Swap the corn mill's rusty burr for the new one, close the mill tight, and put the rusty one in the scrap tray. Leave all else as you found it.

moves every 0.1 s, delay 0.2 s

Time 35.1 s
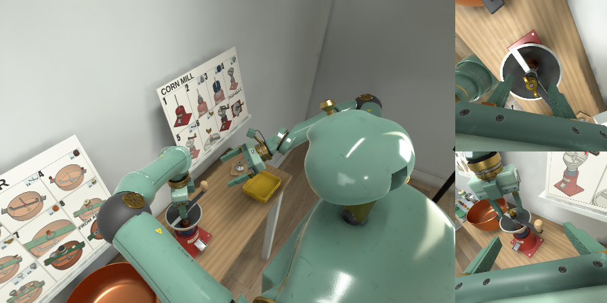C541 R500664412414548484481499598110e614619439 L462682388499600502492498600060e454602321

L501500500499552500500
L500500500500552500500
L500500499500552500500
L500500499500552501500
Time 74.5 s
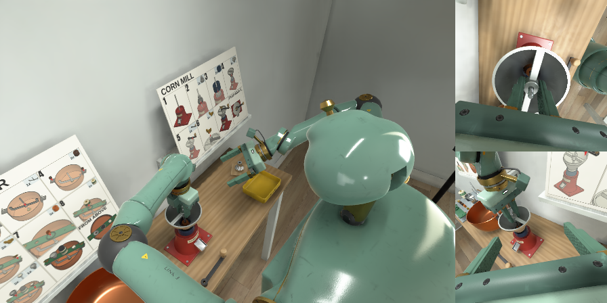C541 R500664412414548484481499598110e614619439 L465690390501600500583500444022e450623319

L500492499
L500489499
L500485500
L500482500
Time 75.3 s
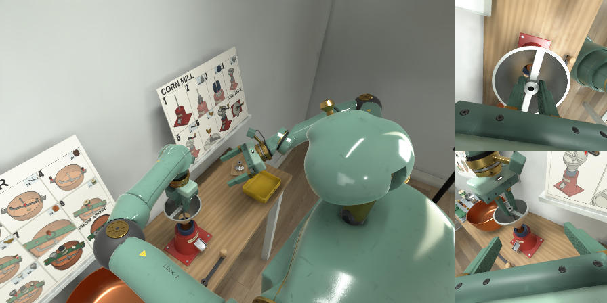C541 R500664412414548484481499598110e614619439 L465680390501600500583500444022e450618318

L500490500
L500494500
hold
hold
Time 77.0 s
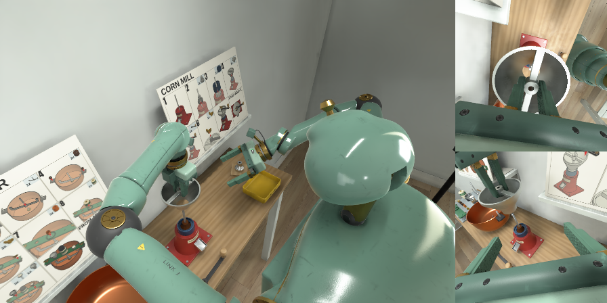C541 R500664412414548484481499598110e614619439 L465662390501600500583500444022e451606317

L498498493500494500500
L496498489500491500500
R500501499 L494498485500487500500
R500502498 L494498483500484499500
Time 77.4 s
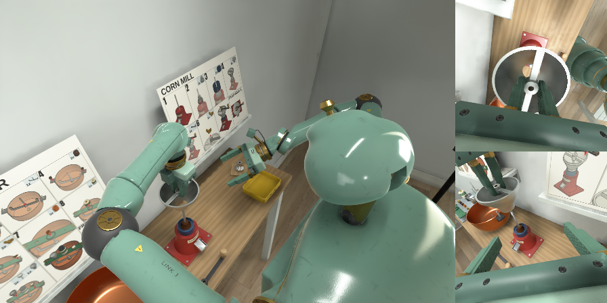C541 R500664412414548484481499598110e614619439 L464661388500600500586500449022e450605316

R499504497500501500500 L493497481500482499500
R498507495500502500496 L493497481500482500500
R498510493500502500500 L493498481500482500500
R497513492500502500496 L494499481500482500500
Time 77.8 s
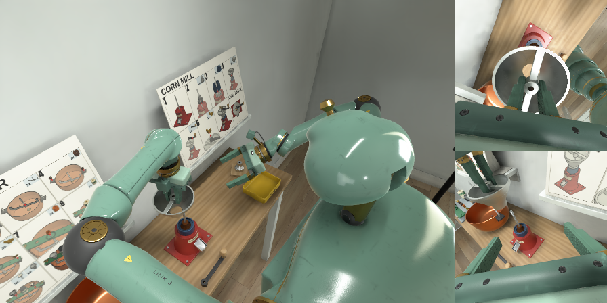C541 R500666411414548484482499598109e613620439 L461661381501600501596499472022e446602309

R496517491500503499500 L494501482500481500500
R496519490500503499496 L493503483499481500500
R496519490500503500500 L493505483499482499500
R496520489500503500497 L494505484500482500500
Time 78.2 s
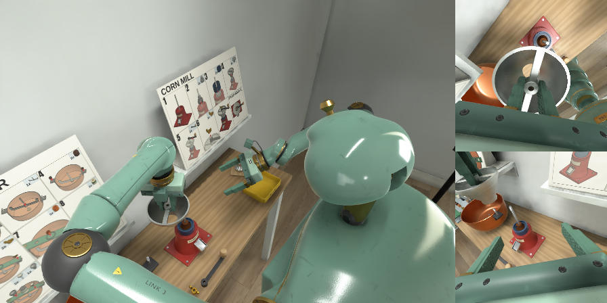C541 R498672408414549488486500599098e610627440 L457661373500600501600500500022e443599301

R494519488500504500500 L494506483500481500500
R492517487501504499500 L494505483500481500500
R489516487501503499500 L494505484500482500500
R486515487500503500496 L495506485500482500500
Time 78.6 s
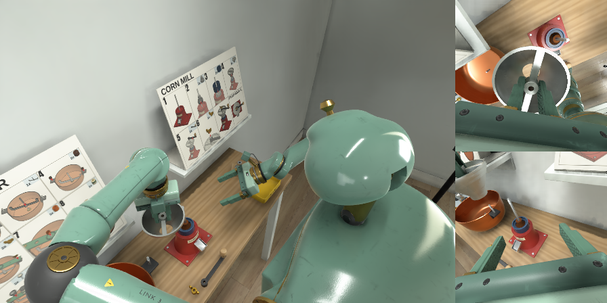C541 R496681403413549492491500600095e606636439 L454664366501600501596499529022e441598294

R484514487500503500500 L495507485500482500500
R483512487500503499500 L495506485500484500500
R483512487 L496504487500486500500
R484512488500502500496 L497503490500489500500
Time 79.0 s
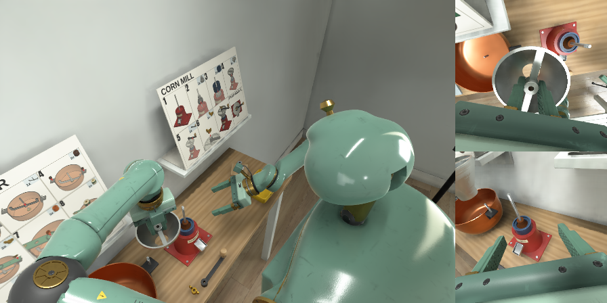C541 R489687397413550496495499600091e597645438 L451667359500600502584499554022e440597288

R485512488500503500500 L498501494500493500500
R485511488500503500500 L499501496500496500500
R487511489500502499500
R489509491500502499497
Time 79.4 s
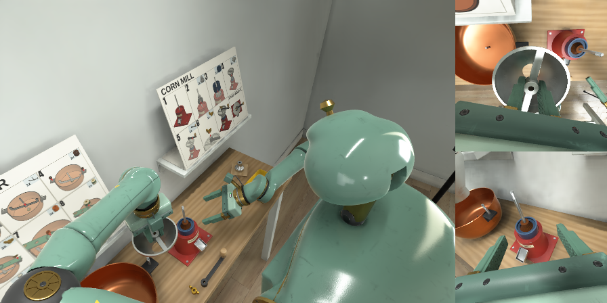C541 R482693392414550499499500600087e587652435 L449669355500600502576499565022e439597284

R491506493
R493504494500501500500
R496503495
R498502498
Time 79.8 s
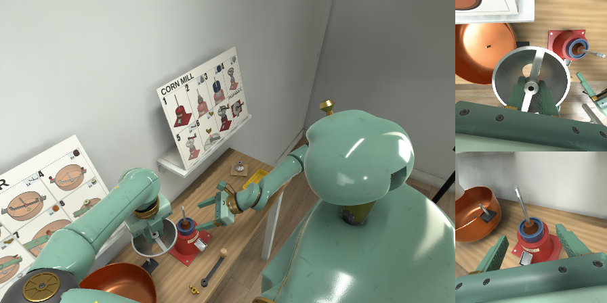C541 R477696388414551501501500600084e580657432 L449669355500600502575499566022e439597284

hold
hold
R500500500
R498502500501501500503
R495505499
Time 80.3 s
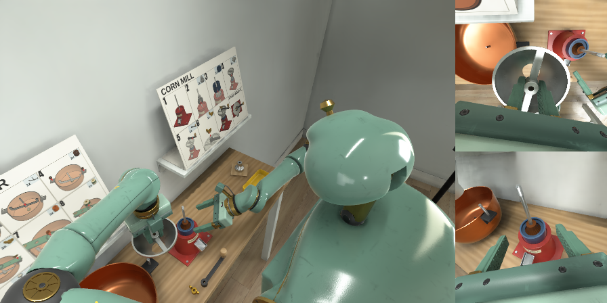C541 R476697388414551501501500600084e579658431 L449669355500600502575499566022e439597284

R492508499500500500492
R489511500
R487512500500500500497
R486513500
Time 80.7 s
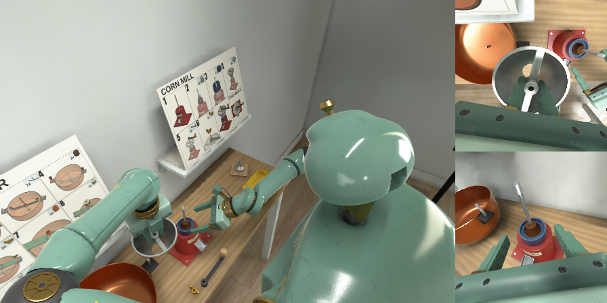C541 R473700388414551502502499600079e577659429 L449669355500600502575499566022e439597284

R486512499
R488510499
R491508500
R494505500
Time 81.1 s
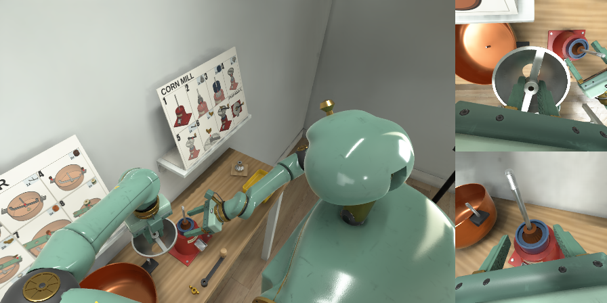C541 R466706388414551502502499600076e572662426 L449669355500600502575499566022e439597284

R497503500500500500503
R499501499
R500500499500500500495
hold
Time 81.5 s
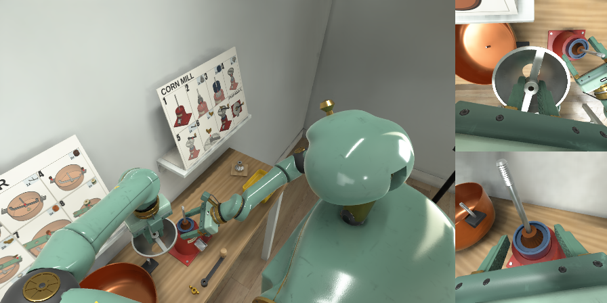C541 R464708388414551502502499600079e569663425 L449669355500600502575499566022e439597284

R500500500500500500460
R500500500500500500460
R501500500500500500490
R501500500500500500490
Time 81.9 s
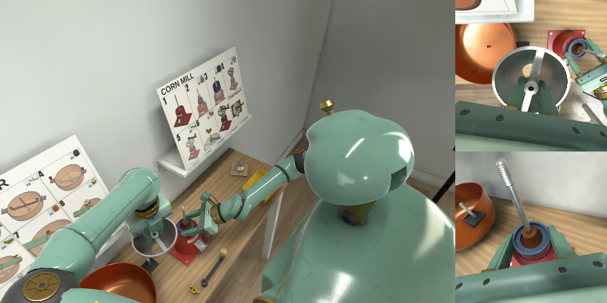C541 R464708388414551502502499600058e569663425 L449669355500600502575499566022e439597284

R501499500500500500490
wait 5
R500497500
R500494500
R501492500
R501494499
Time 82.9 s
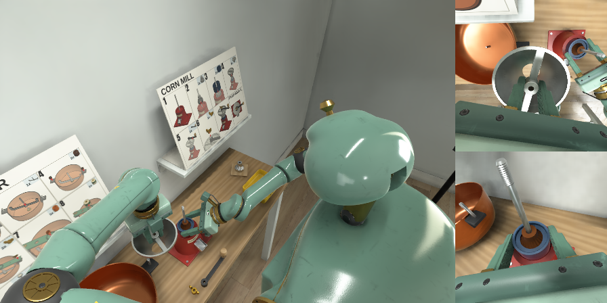C541 R464708388414551502502499600059e569663425 L449669355500600502575499566022e439597284

R501495499
hold
R500498500
hold
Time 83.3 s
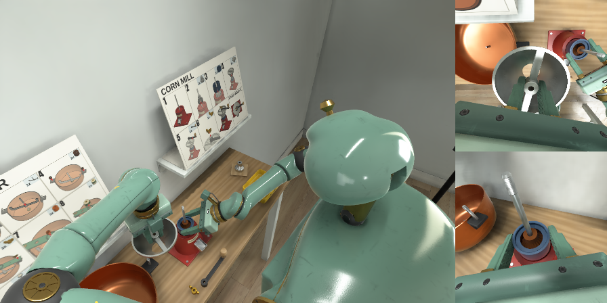C541 R464706388414551502502499600059e569662426 L449669355500600502575499566022e439597284

hold
R501497500
R501495500
R501491499
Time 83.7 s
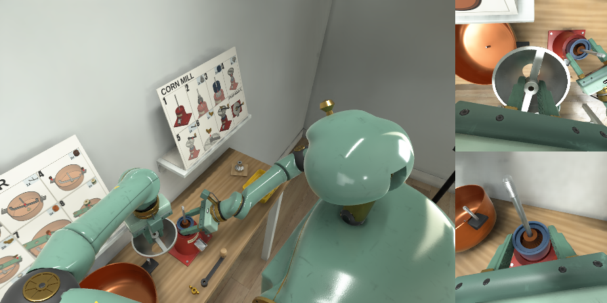C541 R464706388414551502502499600059e569662426 L449669355500600502575499566022e439597284

R501487499
R500483500
R500482500
R501482499
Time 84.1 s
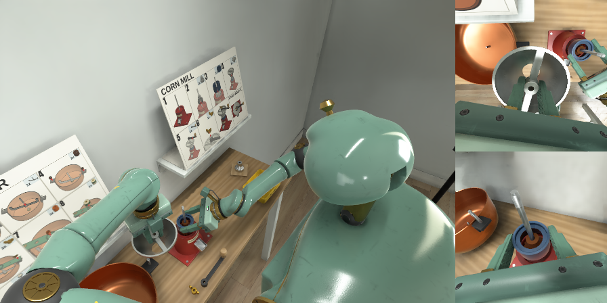C541 R464701388414551502502499600059e569660427 L449669355500600502575499566022e439597284

R501482500
R500483500
R500485500
R500490499
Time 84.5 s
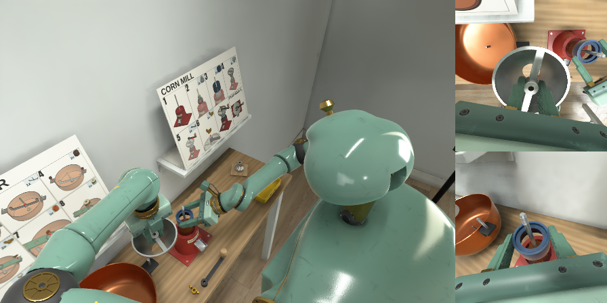C541 R464694388414551502502499600059e568656429 L449669355500600502575499566022e439597284

R500493499
hold
hold
hold
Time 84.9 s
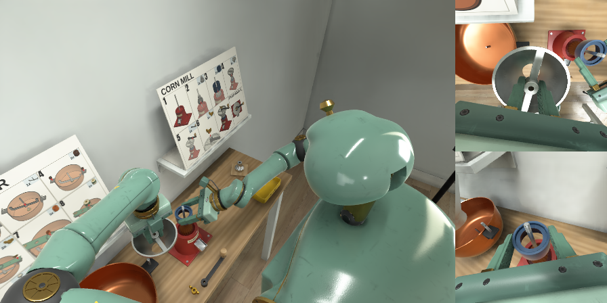C541 R464690388414551502502499600059e568654430 L449669355500600502575499566022e439597284

hold
R501497500
R501493500
R501488500
R501483499
R501476499
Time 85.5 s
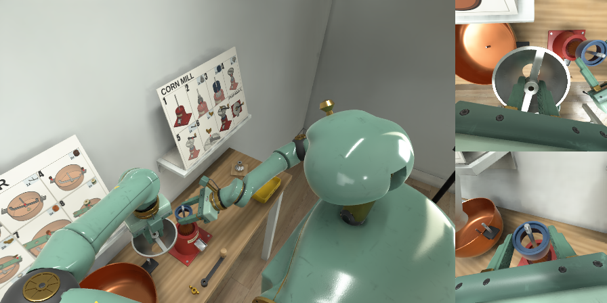C541 R464689388414551502502499600059e568653430 L449669355500600502575499566022e439597284

R501471499
R502470501
R505472503
R513480508
